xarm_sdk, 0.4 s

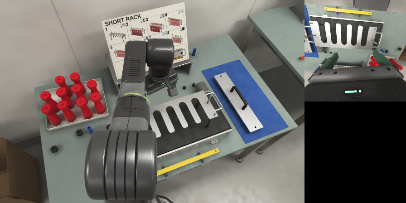R 408 -283 395, 0 0 -100, 0 100 0, 110. Base. Camera 58 -41 1082, 42 -26 -87, -51 -86 1
arm.set_servo_cartesian([408.2, -283.2, 394.8, -180.0, -0.1, -180.0])
arm.set_gripper_position(850)
base.move(0.0, 0.0, 0.0)

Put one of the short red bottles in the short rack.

arm.set_servo_cartesian([407.9, -283.4, 394.8, -180.0, 0.0, -180.0])
base.move(18.9, 22.2, 0.0)
